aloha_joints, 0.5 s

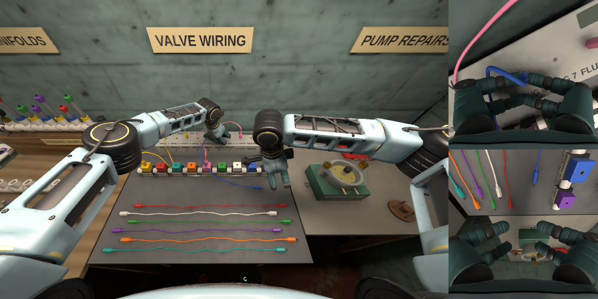R joints 91 40 -94 117 84 -106 77, 395 -177 156, 0 -34 -94, 100 0 0, 35, tips 19 -26 110, 19 25 109, -19 25 110, -19 -25 110. L joints 85 5 -103 47 90 -60 108, 646 29 74, 27 -12 -95, -44 -90 -1, 5, tips 19 11 106, 19 -11 106, -19 -4 106, -19 5 106. Torso joints 693. Base. Head 0 49. Camera 131 -1 591, 66 0 -75, 0 -100 0
[1.489, 0.086, -1.806, 0.815, 1.573, -1.052, 1.877, 0.05, 0.019, 0.011, 0.106, 0.019, -0.011, 0.106, -0.019, -0.004, 0.106, -0.019, 0.005, 0.106, 1.590, 0.700, -1.646, 2.049, 1.473, -1.849, 1.342, 0.31, 0.019, -0.026, 0.110, 0.019, 0.025, 0.109, -0.019, 0.025, 0.110, -0.019, -0.025, 0.110, 0.693, 0.000, 0.000, 0.000, -0.001, 0.850]

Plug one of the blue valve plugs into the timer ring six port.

[1.489, 0.087, -1.805, 0.817, 1.575, -1.058, 1.877, 0.26, 0.019, 0.023, 0.109, 0.019, -0.023, 0.110, -0.019, -0.021, 0.109, -0.019, 0.020, 0.109, 1.590, 0.701, -1.646, 2.053, 1.473, -1.849, 1.346, 0.31, 0.019, -0.026, 0.110, 0.019, 0.026, 0.109, -0.019, 0.025, 0.110, -0.019, -0.026, 0.110, 0.694, 0.000, 0.000, 0.000, -0.002, 0.850]
